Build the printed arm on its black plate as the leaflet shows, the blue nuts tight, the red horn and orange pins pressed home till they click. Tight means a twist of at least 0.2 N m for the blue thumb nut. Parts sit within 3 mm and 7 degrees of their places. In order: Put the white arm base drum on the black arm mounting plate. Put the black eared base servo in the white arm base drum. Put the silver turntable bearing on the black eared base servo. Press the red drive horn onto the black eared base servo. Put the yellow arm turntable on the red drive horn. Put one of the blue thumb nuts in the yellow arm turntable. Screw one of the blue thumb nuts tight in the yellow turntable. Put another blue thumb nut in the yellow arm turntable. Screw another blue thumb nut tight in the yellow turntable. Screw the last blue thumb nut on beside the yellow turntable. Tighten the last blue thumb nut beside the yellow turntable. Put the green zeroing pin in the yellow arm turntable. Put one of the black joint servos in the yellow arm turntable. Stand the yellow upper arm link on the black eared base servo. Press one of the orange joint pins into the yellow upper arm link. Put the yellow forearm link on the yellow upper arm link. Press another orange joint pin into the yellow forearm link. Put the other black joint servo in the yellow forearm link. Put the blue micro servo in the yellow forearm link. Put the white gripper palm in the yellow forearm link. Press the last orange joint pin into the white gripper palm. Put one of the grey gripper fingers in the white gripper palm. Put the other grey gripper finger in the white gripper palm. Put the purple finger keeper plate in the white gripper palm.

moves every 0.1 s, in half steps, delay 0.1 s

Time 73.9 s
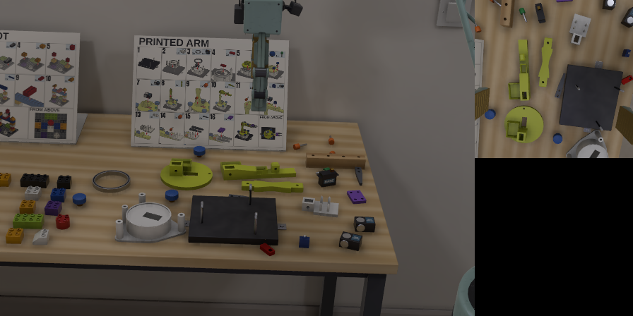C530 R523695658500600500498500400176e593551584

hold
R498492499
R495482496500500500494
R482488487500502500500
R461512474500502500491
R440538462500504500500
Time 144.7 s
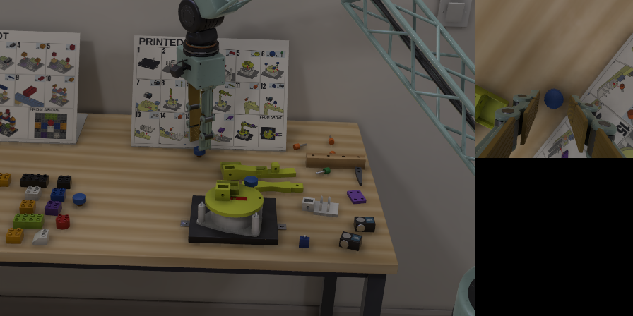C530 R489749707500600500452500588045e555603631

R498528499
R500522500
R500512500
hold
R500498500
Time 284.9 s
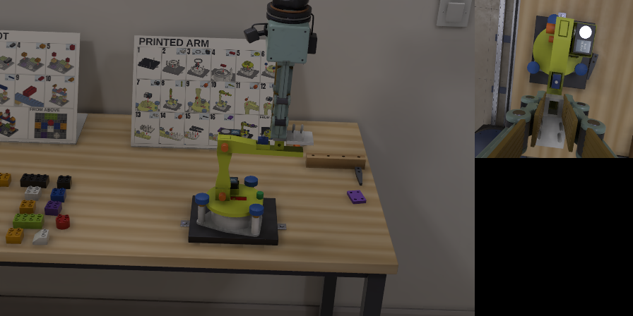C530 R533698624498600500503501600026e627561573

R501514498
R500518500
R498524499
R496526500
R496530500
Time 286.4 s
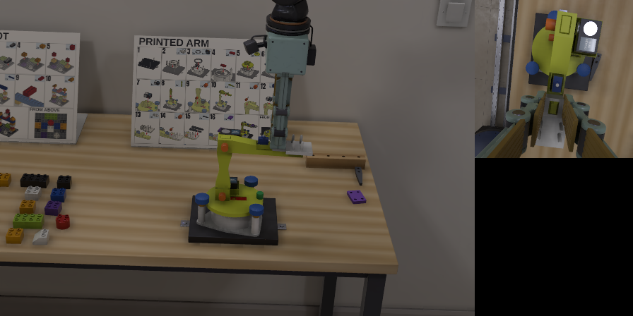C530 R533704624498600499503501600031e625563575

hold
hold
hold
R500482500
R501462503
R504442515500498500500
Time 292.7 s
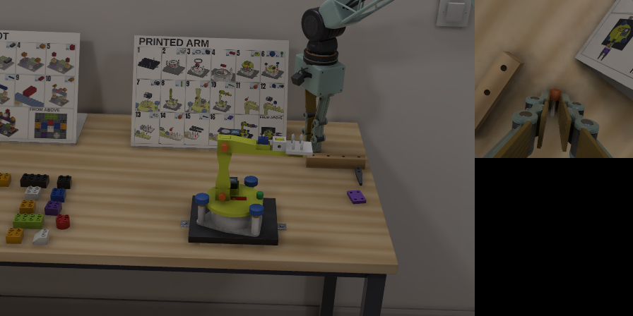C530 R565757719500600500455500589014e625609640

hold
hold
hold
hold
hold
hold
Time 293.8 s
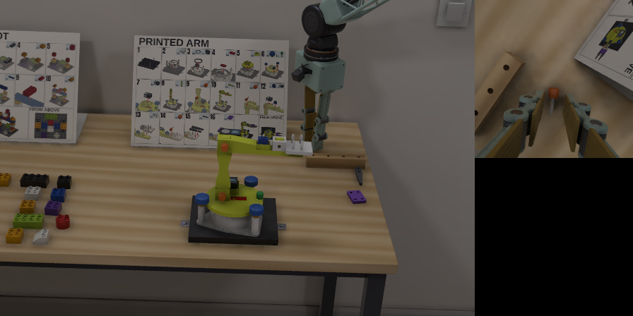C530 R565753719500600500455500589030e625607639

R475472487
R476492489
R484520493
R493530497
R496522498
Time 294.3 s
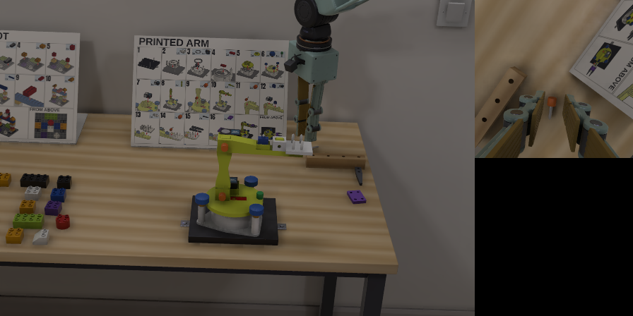C530 R560748716500600500455500589030e623605636

R498506499
R500500500
hold
hold
hold
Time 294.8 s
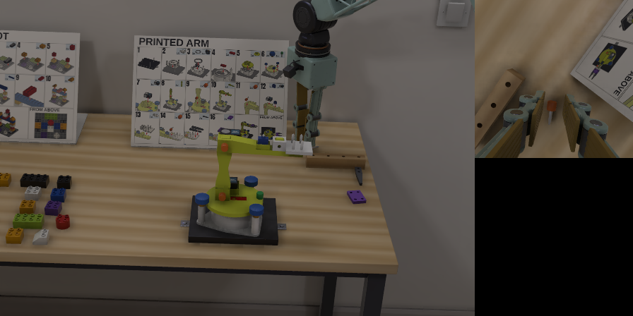C530 R559751716500600500455500589030e622607636

R501510498
R502522496
R501528498
R501524498
R500514500
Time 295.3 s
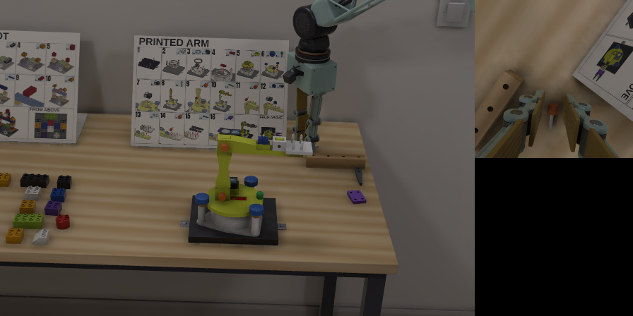C530 R560755716500600500455500589030e622608637

R500504500
hold
R500500500500500500470
hold
hold
hold
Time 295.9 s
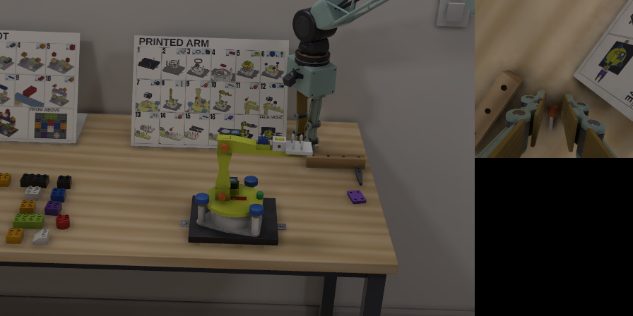C530 R560757716500600500455500589020e621609638

hold
hold
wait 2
R500484500
R498466495500498500500
R494444473501492498500
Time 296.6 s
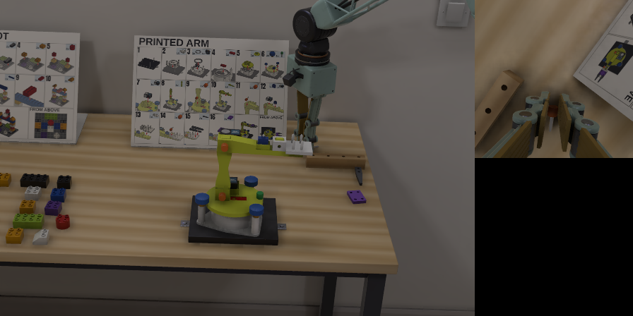C530 R560756716500600500455500589014e622609637

R488434449500486496500
R482428424500480496500
R478432407496474494500
R477436400495472491500
R475436399495472491500
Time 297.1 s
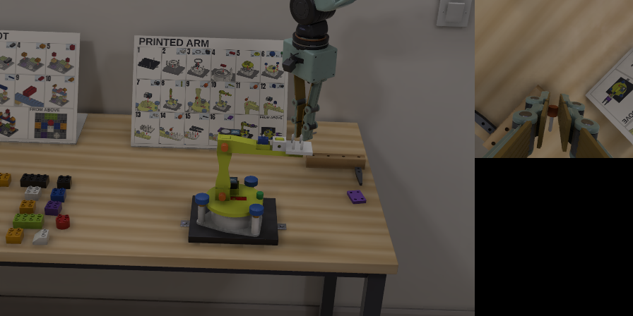C530 R556738700501600501441500581014e622594624

R475436399494472493500
R477434400493472492500
R477434400493472492500
R475436399493472492500
R475436399492472494500
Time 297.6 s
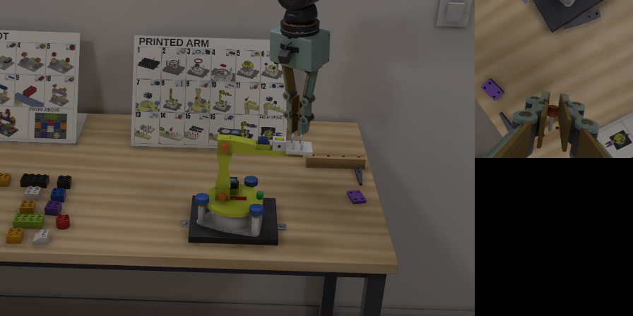C530 R549721673507600501422505562014e621579604

R475436399492472494500
R477436400492472494500
R475436399493472492500
R474436401493472492500
R474436401492472494500
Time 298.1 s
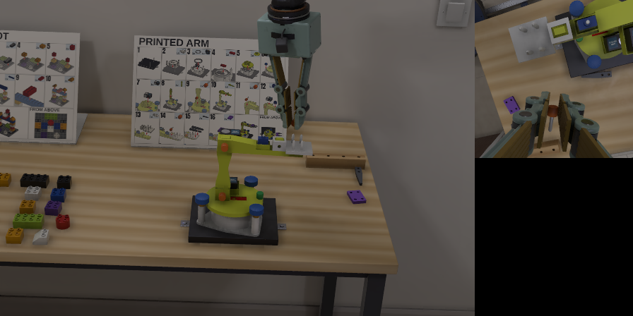C530 R542703645511599500408510539014e622569586

R475434399492472494500
R475438399492474494500
R475454403492474494500
R478478411490476493500
R482518433492482494500
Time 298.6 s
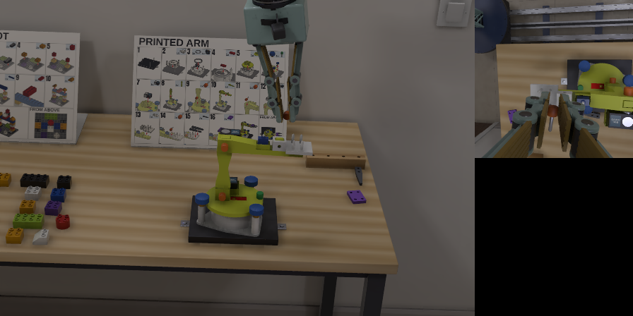C530 R535686618516599500402515513014e622563570

R488554458493488497500
R494572480
R499568493
R498554499499500502500
R499540502
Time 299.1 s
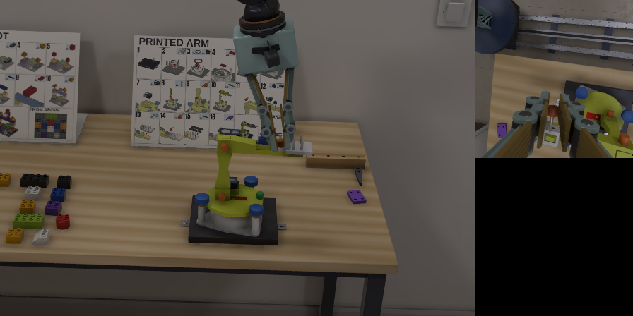C530 R532699607519598497402519502014e615567568

R500520500
hold
hold
hold
R501500503
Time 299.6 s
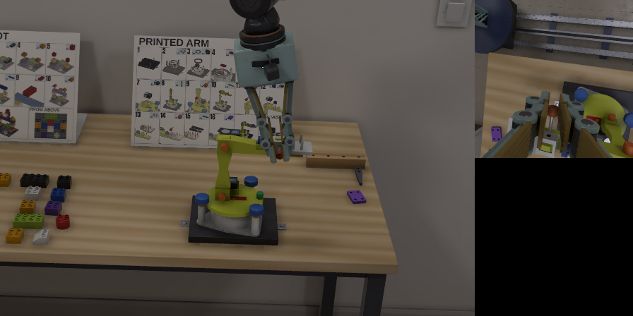C530 R532704607518598497402518502014e614568569

R502500505
R501500507
R499500506
R499500506
R500500509
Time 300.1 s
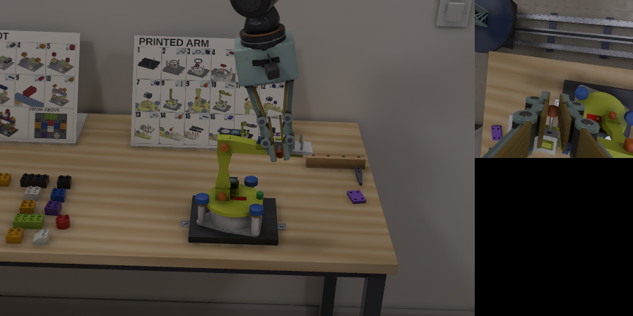C530 R532704609518598497402519502014e614568569

R500500511
R501500512502498501500
R502500514502496501500
R502500516500496500500
R502500516500496500500
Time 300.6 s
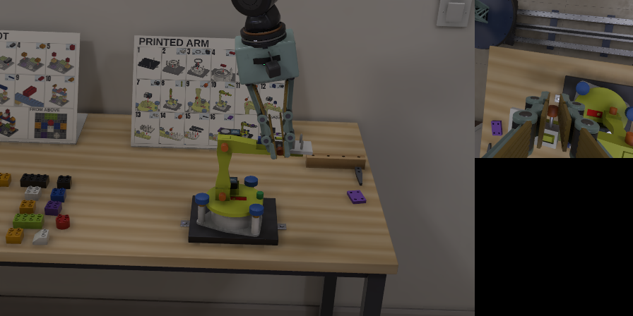C530 R533704612518598498402518501014e614569571

R502502516500496500500
R502502514
R501502513500498500500
R500500511
R499500513
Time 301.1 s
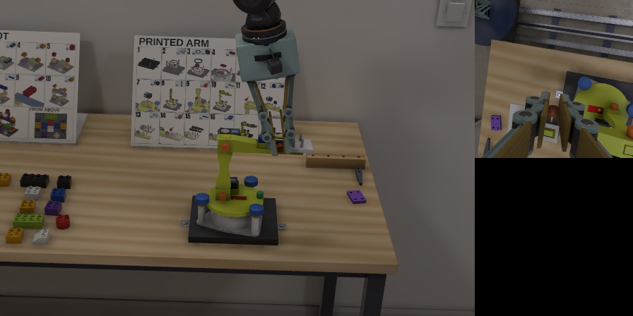C530 R533704616518598498402518498014e614569573

R500502511
R499502513
R500502511
R500502511
R499500508
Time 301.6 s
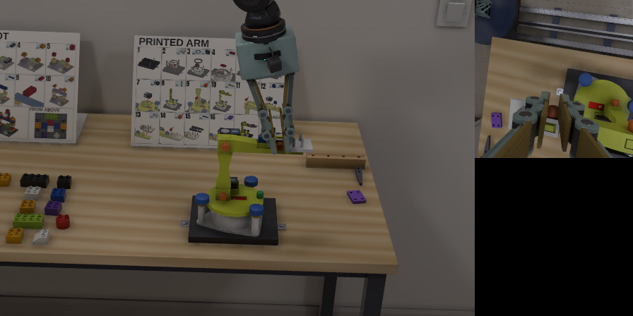C530 R533704618518598498402518498014e614570574

hold
hold
R500500500500500500500
R499500497
R499500493500504500500
R498500490500506500500
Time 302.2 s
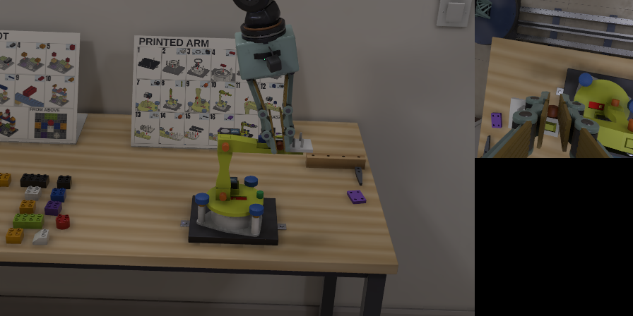C530 R533704618519598497402519498014e613570574

R498500490500504500500
R500500491502504501500
hold
R499500497
R498500499498500499500
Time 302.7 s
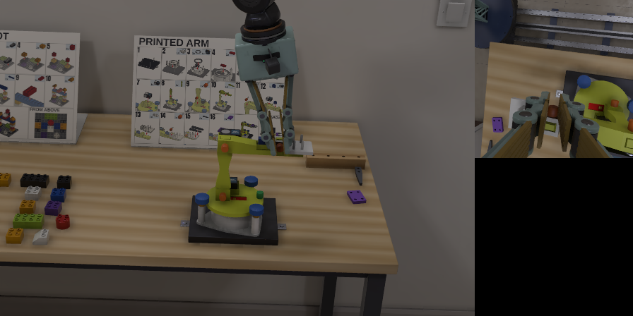C530 R533704616518598498402518502014e614570573

hold
hold
R500502500500500500510
R500502500500500500507
hold
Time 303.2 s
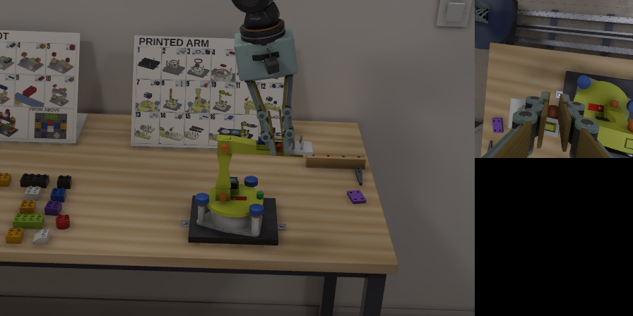C530 R533704616519598497402519502014e613570573

hold
hold
hold
R500482500
R500460500
R500436500500498500500
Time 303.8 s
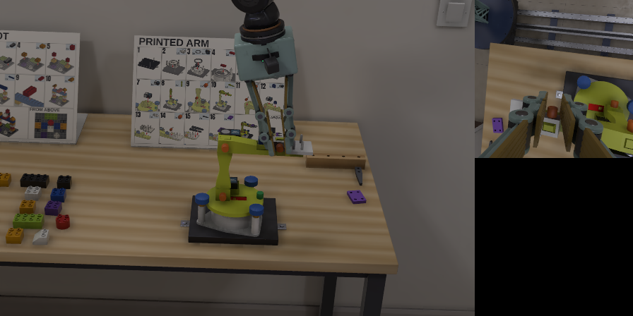C530 R533703616519598497402519502021e614570573

R498422504498492499507
R495424515495468502500
R492442527489444504515
R489472534488432503500
R488496536489428506513
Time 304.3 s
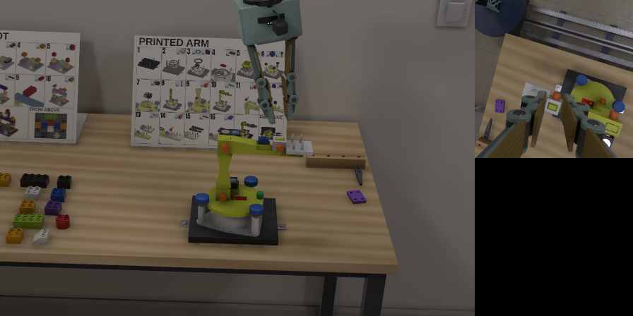C530 R532685618517599497404516479032e619566572

R488512536489424506500
R488518536490426507500
R486524536492426507508
R489524534493426506500
R487526534493426506508
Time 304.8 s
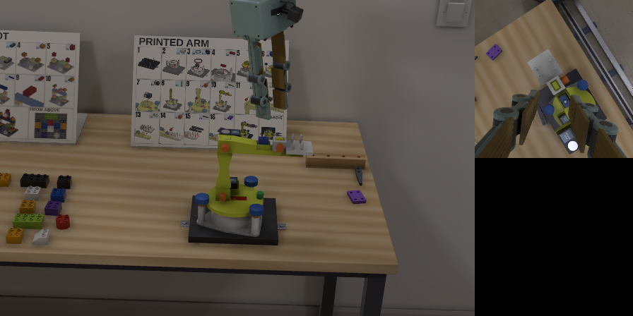C530 R528687628513599497441505420053e617569577

R486530536495428506500
R488526536494428508500
R489524534494426508508
R488528536497426507500
R487528534497428507508
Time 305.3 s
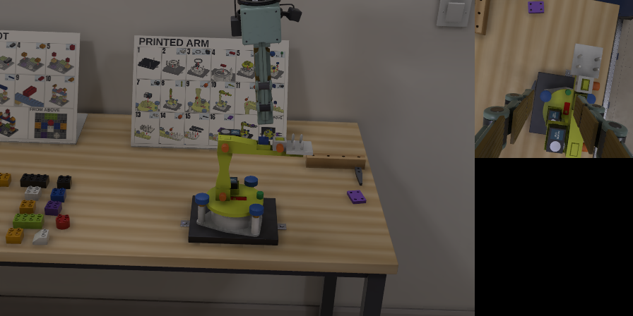C530 R525694638509600498508497400069e614573583

R487528534499426508500
R489530534499426508507
R489538534499426506500
R487546538499424506505
R487554534499428506500
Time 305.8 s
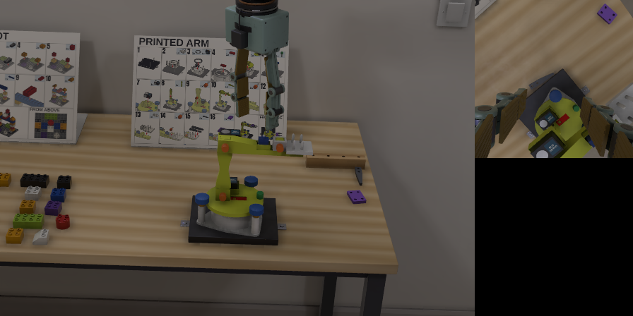C530 R522703648505600499571496430084e612578589

R491562531501436507500
R491570525501448507500
R494572517502464505500
R496574509503480503500
R498574504501492503503
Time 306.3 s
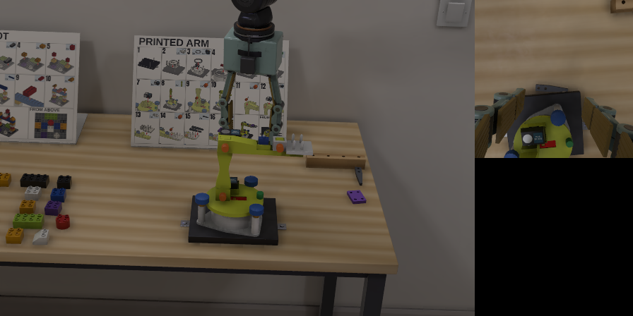C530 R519721655501600499598499478089e607586596

R500572500
R500572500
R501570498
R500572500
R498562499
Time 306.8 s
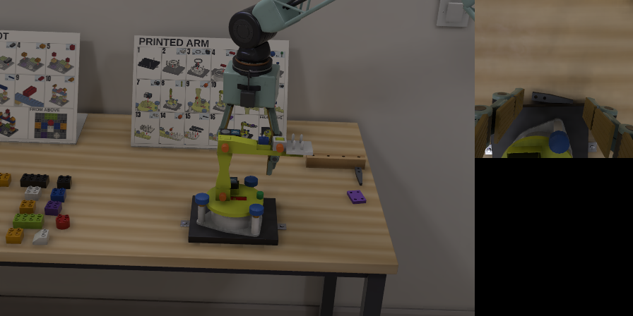C530 R519741656501600499598499482092e602594600

R501548498
R501528498502500501500
R500512500
R500502500
hold
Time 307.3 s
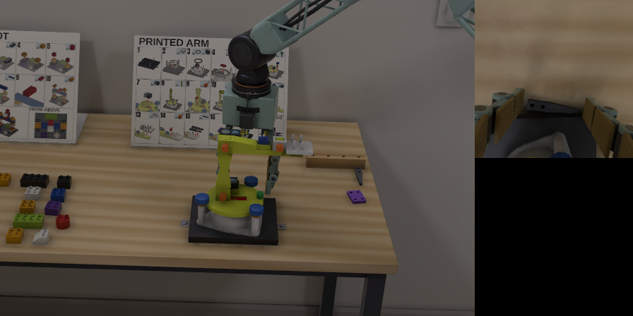C530 R519752656500600500598500482092e598599602

hold
R500506500
R500518500
R499526502
R499526502
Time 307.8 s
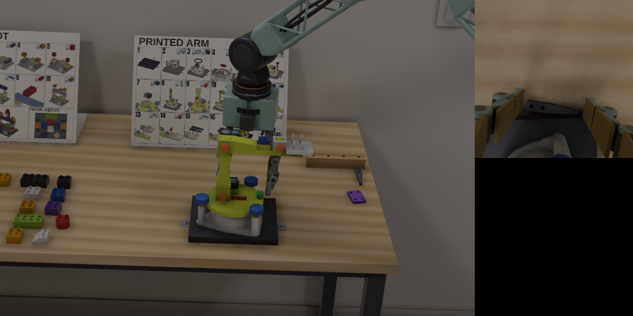C530 R519754656500600500598500482092e598599603

R500516500
hold
hold
R500500500500500500478
hold
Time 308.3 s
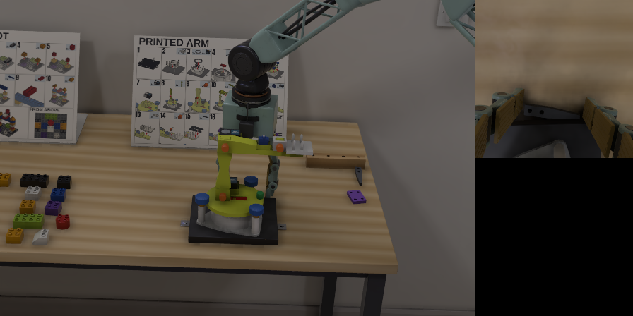C530 R519757656500600500598500482092e597601603

hold
hold
hold
hold
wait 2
R500484500
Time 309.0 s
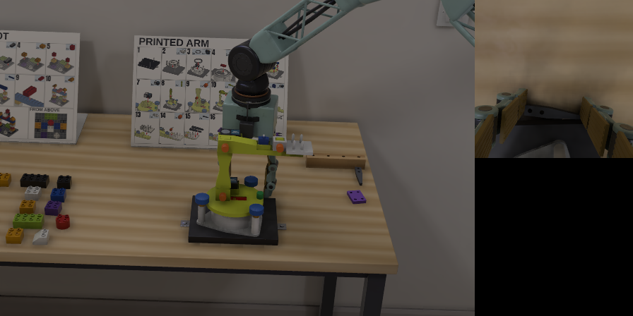C530 R519758656500600500598500482082e597601603

R500466500
R500442500
R500426500
R500416500
R500416500
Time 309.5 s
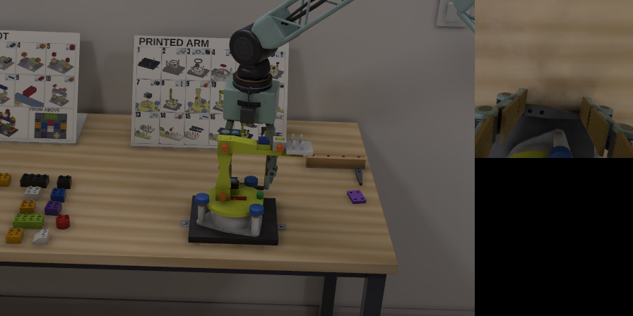C530 R519746656500600500598500482082e600595601

R500420500
R503416497
R510412493
R520412485500498500500
R535414472498494499500
